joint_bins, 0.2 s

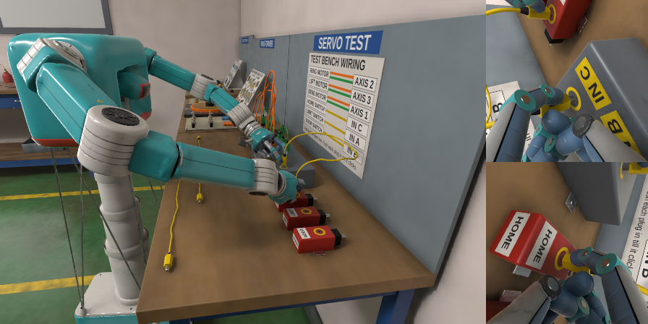R joints 49 58 -67 73 139 -27 -27, 601 -281 878, 52 66 -54, 80 -16 58, 0, tips 0 26 79, 14 0 125, 0 16 125, 16 0 91. L joints 69 9 -74 62 35 -31 88, 591 -131 908, 57 -59 -57, -79 -23 -56, 0, tips 0 -26 79, 14 0 123, 0 -17 123, 15 0 92. Torso joints 484. Base. Camera 426 -950 1256, 5 92 -39, 100 -5 0

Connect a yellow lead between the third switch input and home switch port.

128 128 128 128 128 128 128 0 128 128 128 128 128 128 128 128 128 128 128 128 128 128 128 127 128 129 128 0 128 128 128 128 128 128 128 128 128 128 128 128 128 128 128 128
